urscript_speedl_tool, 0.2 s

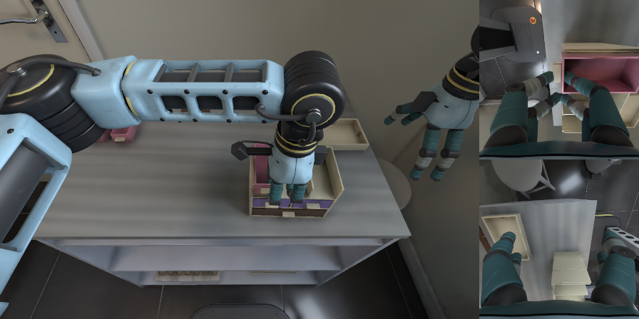R 343 348 299, 0 100 0, -5 0 -100, 112, tips 19 -71 129, 19 71 129, -19 71 129, -19 -71 129. L 78 380 216, 0 100 0, 4 0 100, 9, tips 19 11 130, 19 -14 130, -19 -3 129, -19 7 129. Base. Head 0 53. Camera 526, 0 80 60, 100 0 0

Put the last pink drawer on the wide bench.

speedl(in_tool([0.000, 0.000, 0.000, 0.00, 0.00, 0.00]), a=5) # right
rq_move(0) # right
set_thumb([0.000, 0.000, 0.000]) # right
set_index([0.000, 0.000, 0.000]) # right
set_middle([0.000, 0.000, 0.000]) # right
set_ring([0.000, 0.000, 0.000]) # right
speedl(in_tool([0.000, -0.005, -0.002, 0.00, 0.00, 0.00]), a=5) # left
rq_move(255) # left
set_thumb([0.000, 0.000, 0.000]) # left
set_index([0.000, 0.000, 0.000]) # left
set_middle([0.000, 0.000, 0.000]) # left
set_ring([0.000, 0.000, 0.000]) # left
set_base([0.000, 0.000, 0.00])
set_head([0.00, 0.00])
